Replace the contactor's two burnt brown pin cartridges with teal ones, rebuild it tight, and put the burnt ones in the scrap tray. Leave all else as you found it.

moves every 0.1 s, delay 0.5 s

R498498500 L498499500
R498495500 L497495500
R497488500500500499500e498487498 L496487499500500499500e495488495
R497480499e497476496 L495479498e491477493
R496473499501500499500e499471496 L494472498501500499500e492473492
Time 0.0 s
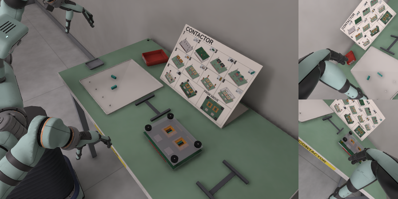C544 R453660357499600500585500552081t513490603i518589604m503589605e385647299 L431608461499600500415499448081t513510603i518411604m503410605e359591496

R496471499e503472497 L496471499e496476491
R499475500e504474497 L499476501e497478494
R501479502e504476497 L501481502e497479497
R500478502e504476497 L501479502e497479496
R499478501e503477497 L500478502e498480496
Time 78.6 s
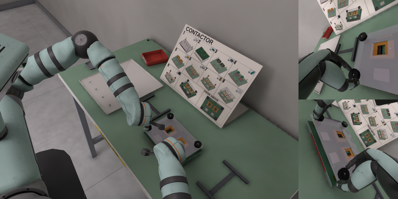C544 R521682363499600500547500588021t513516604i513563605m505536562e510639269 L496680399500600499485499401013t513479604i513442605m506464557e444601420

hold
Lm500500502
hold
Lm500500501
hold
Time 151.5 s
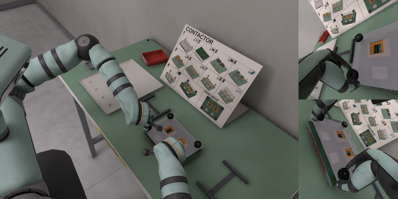C544 R521682364499600500547500588021t513516604i513563605m505536562e511639269 L497681399499600499476499403019t513482604i513439605m505464559e443607425

L498499500500506500500
L498499501500518500500
L498499501500527500500
L498498501499529499500
L498498500499530499500
L498499500500530500500
L499499500500530500500
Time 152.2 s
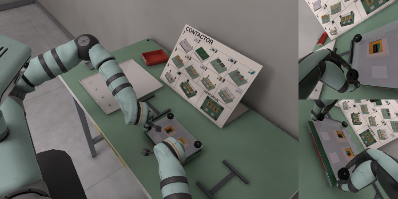C544 R521682363499600500547500588021t513516604i513563605m505536562e511639269 L497681399499600499463499407019t513482604i513439605m506464562e442608429

L499499500499530499500
L498499500499530499500
L498498500499530500500
L499499500499530500500
L499499501499530500500
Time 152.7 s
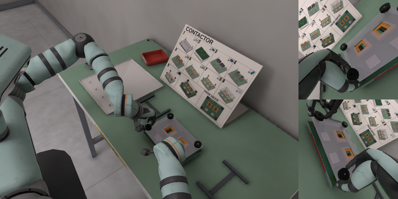C544 R521682364499600500547500588021t513516604i513563605m505536562e511639269 L497681399499600500422499437019t513482604i513439605m506464562e435614440

L499499501499530500500
L499499500499530499500
L499499500499530500500
L499498499500530500500
L499498499500530499500
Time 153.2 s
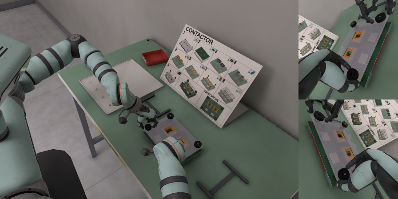C544 R521682364499600500547500588021t513516604i513563605m505536562e511639269 L497681399499600500400499491019t513482604i513439605m506464562e425622451

L499499500499530500500
L499499500500530500500
L499498500500531499500
L499499500500531500500
L499499499500530500500
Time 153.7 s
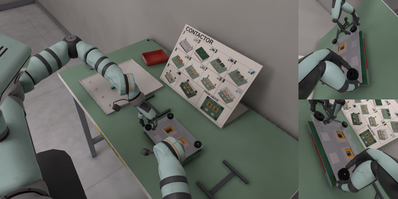C544 R521682364499600500547500588021t513516604i513563605m505536562e511639269 L497681399499600501412499547019t513482604i513439605m506464562e419625455

L499498499500530500500
L498499499500530500500
L499499499500530500500
L499499500500530500500
L499498500500530500500
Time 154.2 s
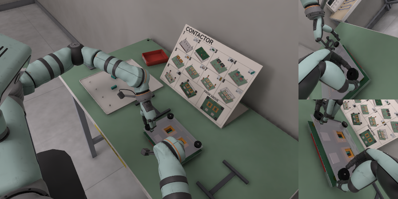C544 R521682364499600500547500588021t513516604i513563605m505536562e511639269 L497681399500600500457500590019t513482604i513439605m506464562e424634452

L499498500501524499500
L499498500501512499500
L498499500
hold
hold
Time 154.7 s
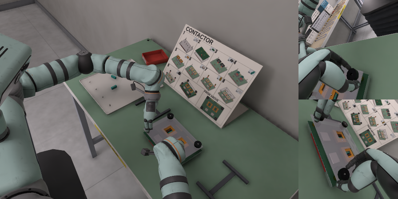C544 R521682364499600500547500588021t513516604i513563605m505536562e511639269 L497681399500600499508501600019t513482604i513439605m506464562e432637445

hold
hold
hold
Lt500495500i500505500
hold
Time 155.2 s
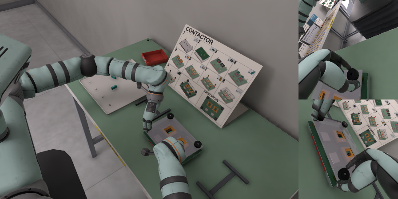C544 R521682364499600500547500588021t513516604i513563605m505536562e511639269 L497681399501600500525500597019t513482604i513439605m506464562e436637441

Li500505500
Lt500496500i500505500
Lt500497499i500504499
Lt501492498i501509497m500500498
Lt501487497i502513496m500500497
hold
Li502513496m500500497
Lt501487496m500500497
hold
Lm500500497
hold
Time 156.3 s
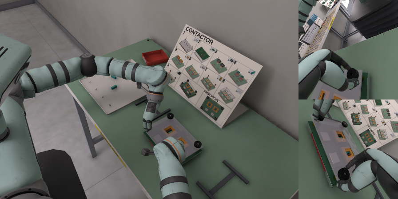C544 R521682364499600500547500588021t513516604i513563605m505536562e511639269 L497681399500600500524500597011t513477604i513444605m506464559e436637441

hold
Lm500500498
hold
hold
Lm500499499
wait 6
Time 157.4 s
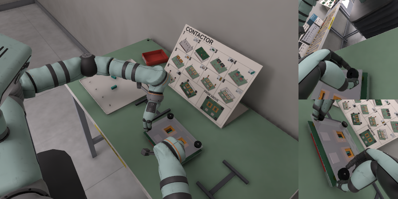C544 R521682364499600500547500588021t513516604i513563605m505536562e511639269 L497681399500600500524500597011t513477604i513444605m506463553e436637441

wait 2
L498498500500493500500
L498498500500479500500
L498498501500468500500
L498498501500465500500
L498498501500463500500
L499498501500461500500
L499498501499461500500
L499498500499463500500
L499498500500465500500
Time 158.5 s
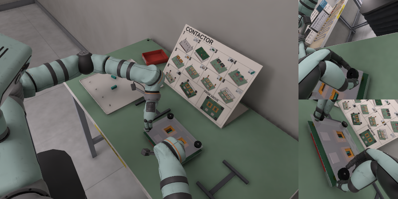C544 R521682364499600500547500588021t513516604i513563605m505536562e511639269 L497681399500600501496499600012t512477604i513444605m506463553e430637446

L499498500500466499500
L498498500500465499500
L498498500500463500500
L499498500500461500500t503488497
L499498500500460500500
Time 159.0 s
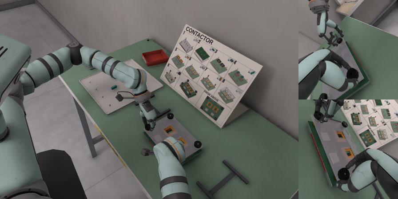C544 R521682364499600500547500588021t513516604i513563605m505536562e511639269 L497681399499600500426499568012t512477604i513444605m506463553e420629455

L499498499500461500500
L499498499500461500500
L499499499500461501500
L498498499501461501500
L498498499501461501500
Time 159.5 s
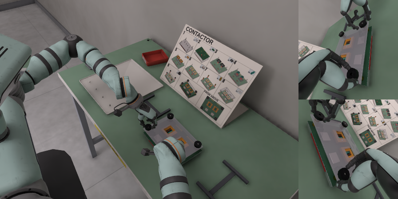C544 R521682364499600500547500588021t513516604i513563605m505536562e511639269 L497681399499600500400499504012t512477604i513444605m506463553e423622453

L499499499501461501500
L499498499501460501500
L498498500500461501500
L498498500500473501500
L499498500501488500500
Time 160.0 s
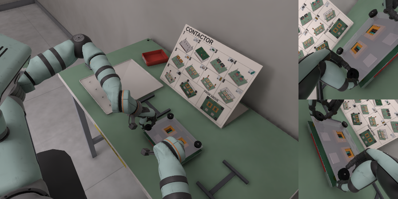C544 R521682364499600500547501588021t513516604i513563605m505536562e511639269 L497681399499600498419499441012t513478604i513444605m506463553e433617443

hold
L498498500
L499499500500500500500
L499499500
L499498500
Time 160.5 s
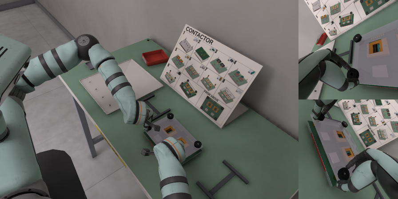C544 R521682363499600500547500588021t513516604i513563605m505536562e511639269 L497681399499600499473498404012t513478604i513444605m506463553e443608427

L498497500
L498497500
hold
L499498500
L499497500
